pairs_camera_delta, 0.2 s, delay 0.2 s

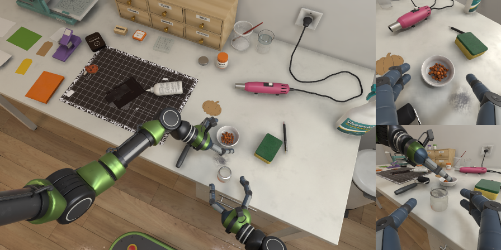R 131 198 906, -15 -80 58, 98 -19 -1, 85, tips 0 -51 145, 12 50 147, -12 50 147. L 119 40 979, 69 -1 72, 45 80 -41, 109, tips 0 64 145, 12 -62 146, -12 -62 147. Camera 954, -2 -45 -90

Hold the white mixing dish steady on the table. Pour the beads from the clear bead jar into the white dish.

R: position x=+7 y=+38 z=-66 rotation rx=+0.1 ry=+0.0 rz=+0.1 grip=+1 thumb thumb_x=+0 thumb_y=+0 thumb_z=+0 index index_x=+0 index_y=+1 index_z=+0 middle middle_x=+0 middle_y=+1 middle_z=+0 | L: position x=-49 y=-4 z=-62 rotation rx=+0.0 ry=+0.1 rz=+0.0 grip=+1 thumb thumb_x=+0 thumb_y=+1 thumb_z=+0 index index_x=+0 index_y=-1 index_z=+0 middle middle_x=+0 middle_y=-1 middle_z=+0
